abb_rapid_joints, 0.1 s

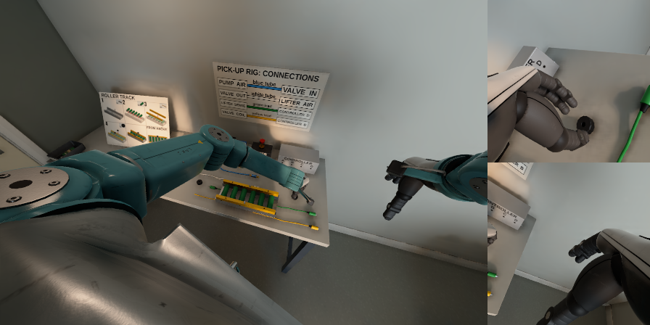R joints 70 31 -57 122 44 -108 68, 459 -114 347, 0 0 -100, 100 0 0, 96, tips 15 -12 123, 21 106 124, 4 106 125. L joints 70 15 -108 67 33 -44 81, 561 79 46, 0 0 -100, -99 10 0, 36, tips 15 -21 125, 24 -72 125, 6 -73 125. Torso joints 411. Base. Head 35 47. Camera 102 46 668, 56 39 -73, 57 -82 0
T_ROB_R: MoveAbsJ [70.0,30.7,-57.3,121.6,43.5,-107.6,67.9], vmax, fine, tool0;
T_ROB_R: g_MoveTo 96.0;
T_ROB_R: Set_thumb [15.0,-12.0,123.1];
T_ROB_R: Set_index [21.2,105.6,124.3];
T_ROB_R: Set_middle [4.0,106.3,125.3];
T_ROB_L: MoveAbsJ [70.3,15.3,-108.2,67.0,33.4,-44.4,80.6], vmax, fine, tool0;
T_ROB_L: g_MoveTo 36.4;
T_ROB_L: Set_thumb [15.2,-21.1,124.7];
T_ROB_L: Set_index [23.6,-72.3,125.1];
T_ROB_L: Set_middle [6.4,-72.7,125.0];
Set_torso [411.3];
Set_base [0.0,0.0,0.0];
Set_head [35.1,47.1];

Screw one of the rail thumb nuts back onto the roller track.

T_ROB_L: MoveAbsJ [69.8,14.9,-108.2,66.2,33.1,-44.0,80.6], vmax, fine, tool0;
T_ROB_L: g_MoveTo 37.1;
T_ROB_L: Set_thumb [15.2,-20.8,125.0];
T_ROB_L: Set_index [23.6,-72.7,125.0];
T_ROB_L: Set_middle [6.4,-73.2,125.1];
Set_base [0.0,0.1,0.0];
